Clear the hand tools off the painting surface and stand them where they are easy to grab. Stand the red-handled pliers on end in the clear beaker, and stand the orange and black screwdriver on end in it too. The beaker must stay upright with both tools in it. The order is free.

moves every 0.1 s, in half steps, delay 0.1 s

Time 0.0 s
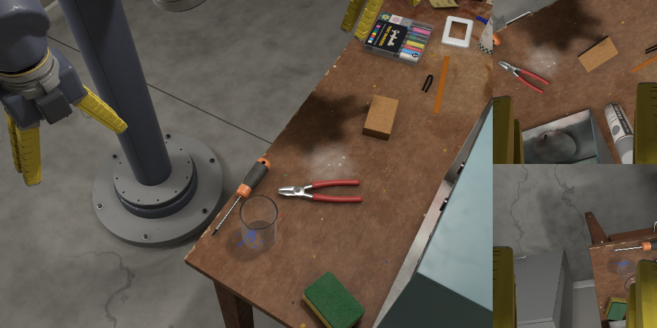C555 R428632346500600500576500565110e344586364 L549629412500600500577500564110e467590394

hold
L498506496500506500500
L497514491500516500500
L495524482500526500500
L496530478500534500497
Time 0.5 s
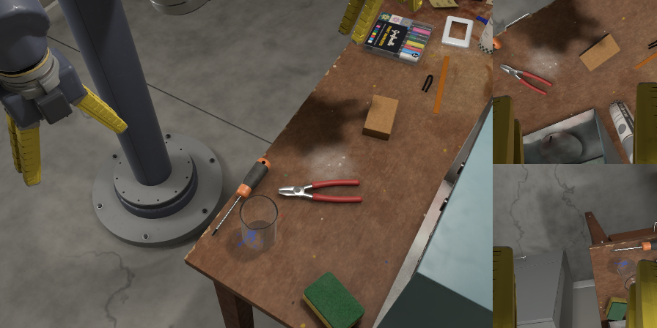C555 R428632346500600500576500565110e344586364 L549631411500600500582500558110e467592395

L494532477500536500500
L494532477500536500500
L494532477500536500500
L494532477500536500497
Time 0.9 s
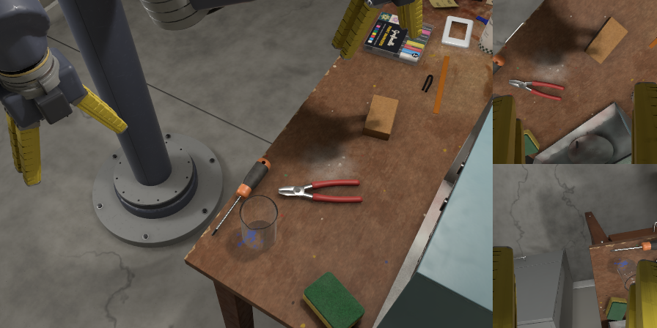C555 R428632346500600500576500565110e344586364 L548638406500600501594500533107e465598395

L493534474498538499507
L492534476498538499500
L494532477500536500500
L494532477500536500497
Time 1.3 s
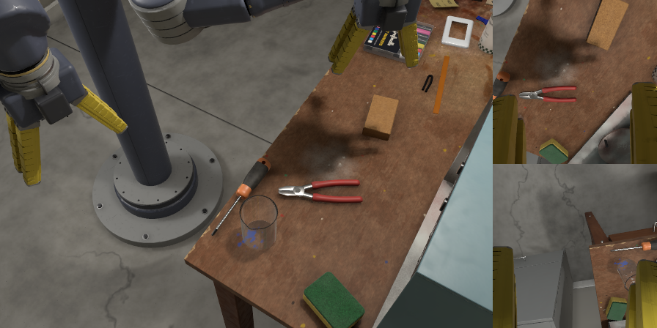C555 R428632346500600500576500565110e344586364 L546645400501600501600499505105e463606396

L494532477497536501500
L494534477499536502506
L494534477500538500500
L494534477500536500500
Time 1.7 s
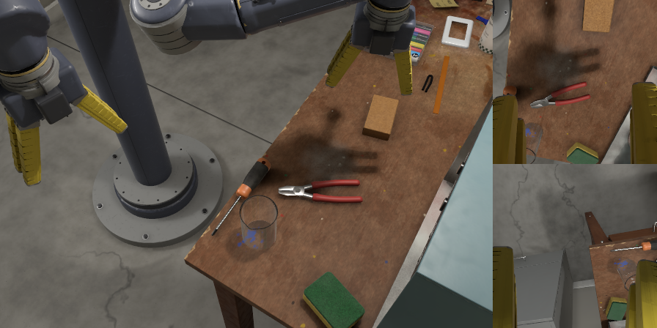C555 R428632346500600500576500565110e344586364 L545653395500600500597500477103e462612397

L492532476498536499500
L494532477498536499507
L494532477500536500500
L494532477500536500500
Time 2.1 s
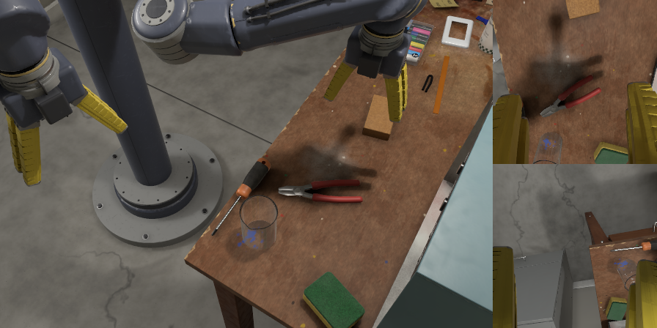C555 R428632346500600500576500565110e344586364 L544660390501600500587500451098e460619399

L494534477497538501500
L494534477497538501507
L494534477500536500500
L494534477500536500500
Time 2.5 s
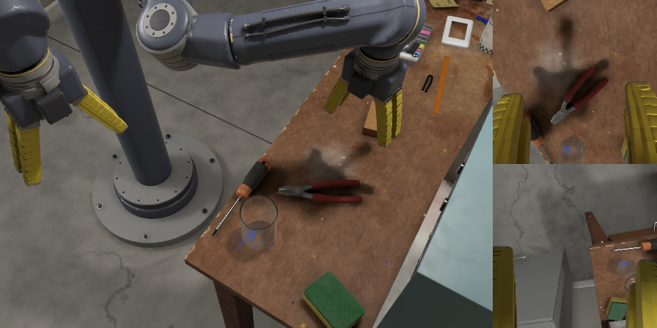C555 R428632346500600500576500565110e344586364 L543667384500600500569500428096e460626402

L494536477498536499500
L494536477498536499508
L493536478500536500500
L494536477499536502500
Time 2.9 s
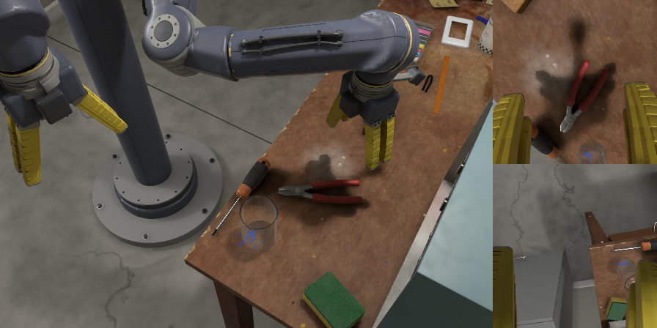C555 R428632346500600500576500565110e344586364 L541675379501600500547500412094e461632405

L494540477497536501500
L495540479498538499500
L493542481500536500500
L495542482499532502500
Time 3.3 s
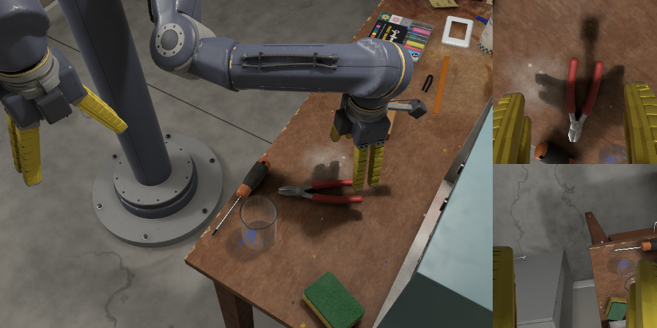C555 R428632346500600500576500565110e344586364 L540684374500600500520500402094e462639408

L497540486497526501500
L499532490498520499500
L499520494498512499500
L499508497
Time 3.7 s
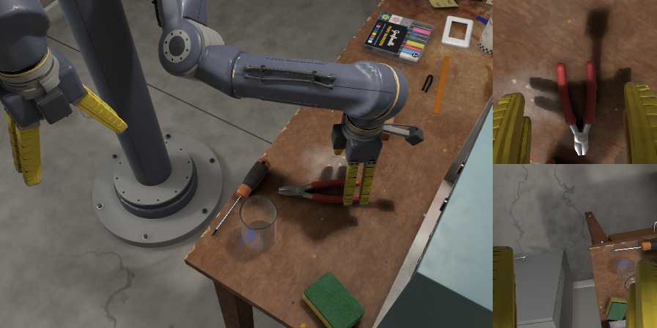C555 R428632346500600500576500565110e344586364 L540692371500600500502500400094e465644412

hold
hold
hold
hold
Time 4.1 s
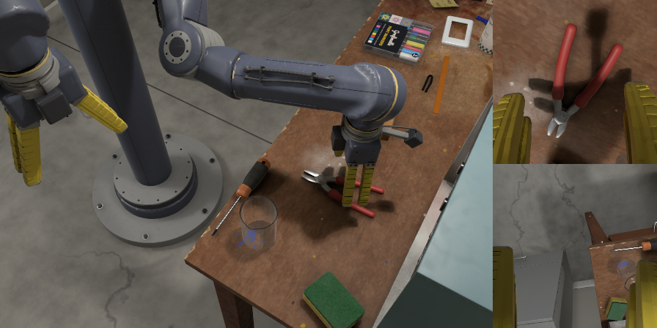C555 R428632346500600500576500565110e344586364 L540692371500600499501499400094e465645413

L507502497500512500514
L513504494500522500506
L518506491500528500500
L519506489500532500510
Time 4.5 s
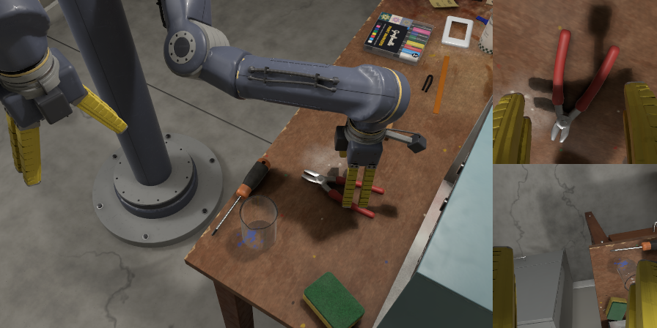C555 R428632346500600500576500565110e344586364 L541693370500600500490500401095e467645413

L519508489500534500500
L521510490500534500500
L519514489499532502505
L518518491499528502493
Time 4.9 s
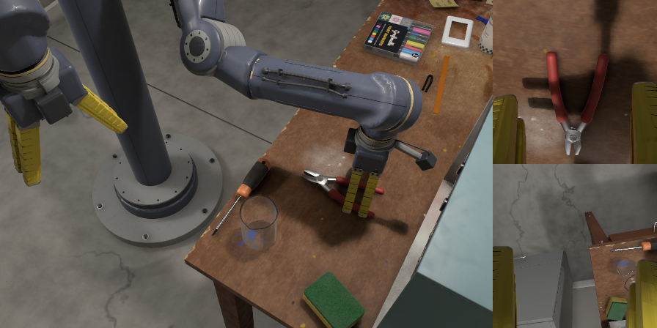C555 R428632346500600500576500565110e344586364 L546695368500600500465500406106e474646415

L512532493498518499500
L507542497498508499489
L502542501
L500530500
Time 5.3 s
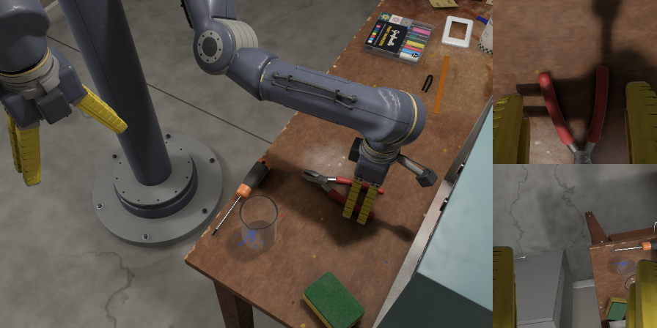C555 R428632346500600500576500565110e344586364 L548702367500600500454500411096e480648419

L498518499
hold
hold
L499500502500500500460
L500500500500500500460
